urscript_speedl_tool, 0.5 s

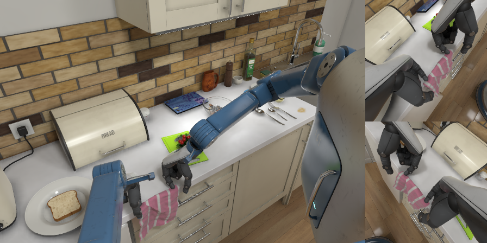R -29 828 721, 9 97 -22, -85 19 49, 23, tips 22 35 176, 21 97 178, 9 61 105, -14 57 94, -30 55 85. L -175 828 623, 18 97 -17, 17 -20 -97, 22, tips 21 -36 176, 22 -97 178, 9 -62 106, -14 -57 94, -30 -55 85. Camera 1765, -1 58 82, 100 2 0

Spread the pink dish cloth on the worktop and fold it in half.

speedl(in_tool([-0.028, 0.049, -0.014, 0.00, 0.00, 0.00]), a=5) # right
rq_move(210) # right
set_thumb([0.000, 0.000, 0.000]) # right
set_index([0.000, 0.000, 0.000]) # right
set_middle([0.000, 0.000, 0.000]) # right
set_ring([0.000, 0.000, 0.000]) # right
set_little([0.000, 0.000, 0.000]) # right
speedl(in_tool([-0.015, -0.045, -0.011, 0.00, 0.00, 0.00]), a=5) # left
rq_move(211) # left
set_thumb([0.000, 0.000, 0.000]) # left
set_index([0.000, 0.000, 0.000]) # left
set_middle([0.000, 0.000, 0.000]) # left
set_ring([0.000, 0.000, 0.000]) # left
set_little([0.000, 0.000, 0.000]) # left
